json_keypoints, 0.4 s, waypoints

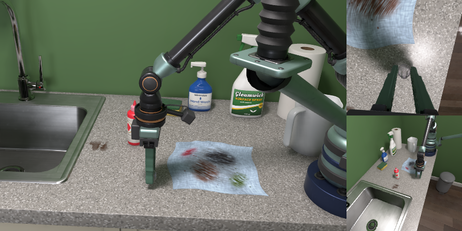R 323 317 29, 0 0 -100, -69 73 0, 26. Camera -197 766 527, 63 -63 -45, -69 -72 4
{"arm": {"points": [323.3, 317.1, 149.5, 338.4, 299.9, 29.5, 307.1, 333.2, 29.5]}}

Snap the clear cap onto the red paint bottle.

{"arm": {"points": [370.3, 285.2, 265.8, 379.4, 279.7, 145.9, 368.0, 296.1, 145.9]}}
